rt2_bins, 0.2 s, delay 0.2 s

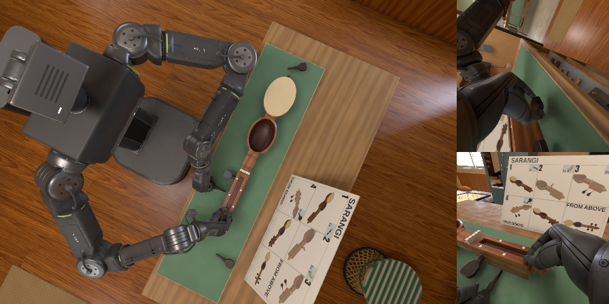R 514 -111 90, 0 62 -78, 100 2 1, 0, tips 15 32 104, 14 46 105, 5 37 62, -8 34 55, -18 33 50. L 419 -58 54, 46 1 -89, -2 100 0, 16, tips 13 -19 104, 12 -58 105, 6 -38 55, -8 -35 49, -18 -34 45. Base. Camera 484 0 1095, -5 7 -100, 90 44 -1

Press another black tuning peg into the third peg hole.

0 128 128 128 128 128 128 254 129 128 127 129 127 127 128 128 126 128 128 126 128 128 127 128 128 128 128 128 128 252 128 128 128 128 128 128 128 128 128 128 128 128 128 128 128 128 128 128
